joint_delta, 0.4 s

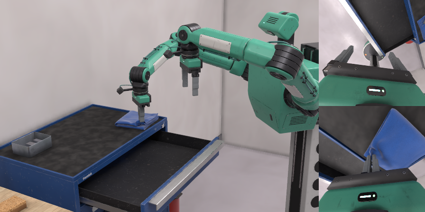R joints 112 22 -117 77 114 -78 42, 686 -124 1007, 0 -1 -100, 12 -99 1, 4. L joints 132 35 -106 93 -56 98 -124, 552 172 1225, 0 0 -100, 0 -100 0, 110. Torso joints 593. Camera 1049 1663 1702, -23 -92 -33, -97 25 -3

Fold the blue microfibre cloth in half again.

R500497490510502514508496 L499500500501500499500500 T501
